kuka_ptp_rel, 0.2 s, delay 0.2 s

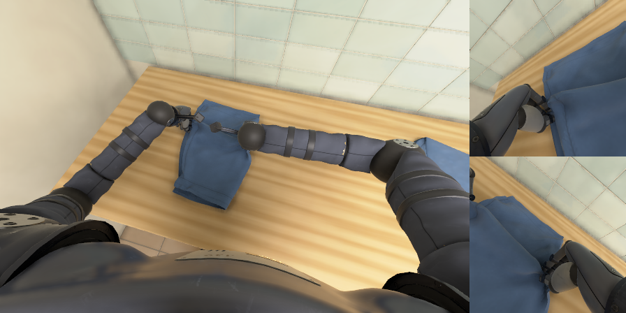R joints 61 15 -92 97 -157 80 -84, 511 32 827, 2 9 -100, 100 -9 1, 1, tips 16 33 125, 21 49 125, 2 49 125, -12 46 121, -28 49 109. L joints 19 36 -28 102 20 -70 36, 551 260 817, 0 0 -100, -100 -7 0, 0, tips 15 -40 124, 22 -54 126, 4 -40 122, -12 -47 122, -28 -49 109. Torso joints 720. Base. Head 9 60. Camera 114 10 1414, 49 7 -87, 15 -99 0

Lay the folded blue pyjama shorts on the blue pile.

R: PTP_REL {A1 0.49, A2 0.07, A3 0.32, A4 0.77, A5 0.67, A6 0.73, A7 -0.09}
R: GRIP(0.1)
L: PTP_REL {A1 0.88, A2 0.70, A3 0.37, A4 1.04, A5 1.87, A6 -1.21, A7 -1.12}
L: SET_thumb({thumb_x 0.1, thumb_y -1.2, thumb_z -0.2})
